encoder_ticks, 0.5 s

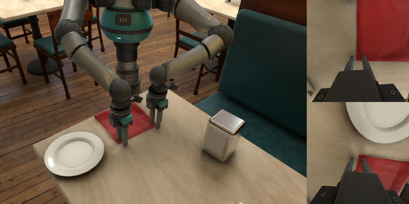R joints 78 0 -110 56 -89 67 -77, 456 44 770, 0 0 -100, -71 -71 0, 24. L joints 70 48 -101 107 69 -70 19, 353 162 769, 0 -1 -100, -70 -71 1, 24. Torso joints 233. Camera 1052 160 1429, -79 -1 -62, -5 100 5
2931,2044,799,2683,1030,2810,1174,24,2847,2594,903,3266,2837,1252,2267,24,233

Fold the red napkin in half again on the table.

2980,2070,815,2751,1042,2842,1203,24,2887,2618,928,3317,2872,1201,2276,24,232
